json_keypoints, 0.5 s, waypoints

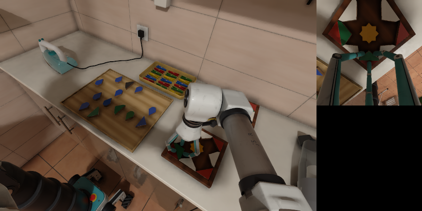R 416 -397 42, 0 0 -100, -97 -24 0, 33, tips 0 -23 199, 19 11 200, -20 12 200. Base. Camera 144 -430 598, 56 31 -76, 54 -84 5
{"arm": {"points": [416.1, -396.8, 161.6, 441.8, -390.5, 41.6, 390.8, -403.0, 41.5], "thumb": [0.0, -23.2, 199.2], "index": [18.8, 10.5, 199.8], "middle": [-20.2, 11.5, 199.9]}, "base": [0.0, 0.0, 0.000]}

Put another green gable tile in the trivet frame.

{"arm": {"points": [412.0, -356.2, 188.1, 442.7, -351.1, 67.9, 380.3, -361.9, 68.2], "thumb": [0.0, -28.2, 199.2], "index": [24.3, 13.8, 199.9], "middle": [-24.3, 14.6, 199.8]}, "base": [0.0, -0.1, 0.000]}
